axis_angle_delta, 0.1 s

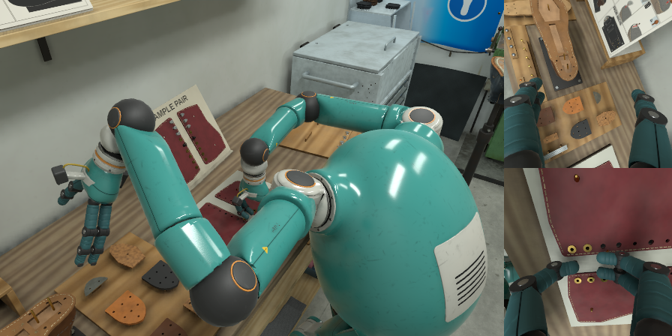R 286 176 851, 0 0 -100, 96 27 0, 22, tips 0 -20 130, 12 19 131, -12 19 131. L 244 625 1129, 20 54 -82, 98 -7 19, 126, tips 0 75 145, 12 -74 147, -12 -74 147. Base. Camera -338 676 1611, 64 -50 -58, -62 -79 0

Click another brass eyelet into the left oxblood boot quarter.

right position: -0.2 0.0 -0.1; gripper: 2.2; thumb: 0.0 0.0 0.0; index: 0.0 0.0 0.0; middle: 0.0 0.0 0.0
base: 0.0 0.0 0.0
